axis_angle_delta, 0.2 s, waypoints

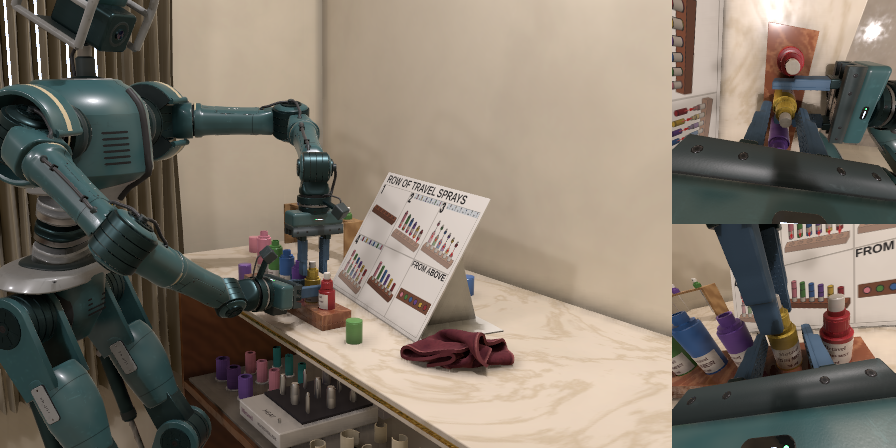R 476 95 62, 55 83 -8, 83 -56 0, 45. L 475 93 101, -2 -1 -100, -73 -69 2, 34. Base. Camera 957 -1338 497, -28 94 -20, 96 29 0

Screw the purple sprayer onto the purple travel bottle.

right position: 0.0 0.0 0.0; rotation: 0.13 0.07 0.99 0.1; gripper: 4.5
left position: 0.0 0.0 0.0; rotation: -0.26 0.85 0.46 0.1; gripper: 3.4
base: 0.0 0.0 0.0
